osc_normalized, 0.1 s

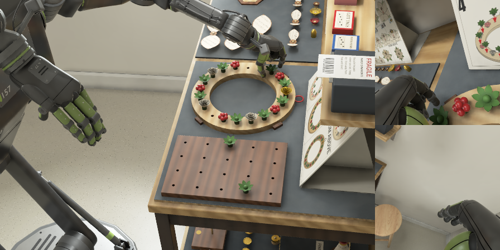R 446 -228 499, 0 0 -100, 100 0 0, 96, tips 15 -12 123, 21 106 124, 4 106 125, -13 107 122, -28 104 102. L 529 572 43, 3 4 -100, -52 -86 -5, 31, tips 15 -15 124, 16 -78 125, 7 -44 71, -10 -41 62, -22 -40 55. Base. Camera 1036 -837 1217, -37 63 -68, 90 43 -9

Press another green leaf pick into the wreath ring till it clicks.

[0.000, 0.000, 0.000, 0.000, 0.000, 0.000, -1.00, 0.000, 0.000, 0.000, 0.000, 0.000, 0.000, 0.000, 0.000, 0.000, 0.000, 0.000, 0.000, 0.000, 0.000, 0.000, 0.002, -0.004, 0.007, 0.000, 0.000, 0.000, 0.35, 0.000, 0.000, 0.000, 0.000, 0.000, 0.000, 0.000, 0.000, 0.000, 0.000, 0.000, 0.000, 0.000, 0.000, 0.000, 0.000, 0.000, 0.000]
